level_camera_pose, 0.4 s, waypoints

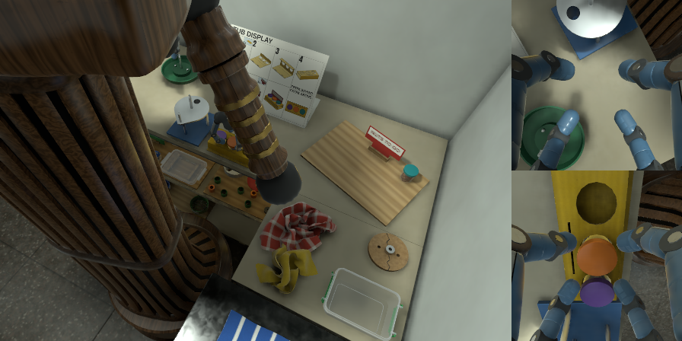R -54 1013 833, 0 100 0, -95 0 -31, 68, tips 0 -44 179, 44 0 178, 0 44 179, -44 0 178. L -331 860 1097, 25 90 -36, -21 -31 -93, 72, tips 0 46 179, 46 0 179, 0 -45 179, -46 0 178. Base. Camera 1099, 2 83 56, 100 -3 0
R487753458500600500405500469068t500500500i500500500m500500500r500500500 L417715524525590464479469407072t500500500i500500500m500500500r500500500 B500500500

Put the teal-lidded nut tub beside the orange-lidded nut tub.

R494733457500600500405500469067r501500500
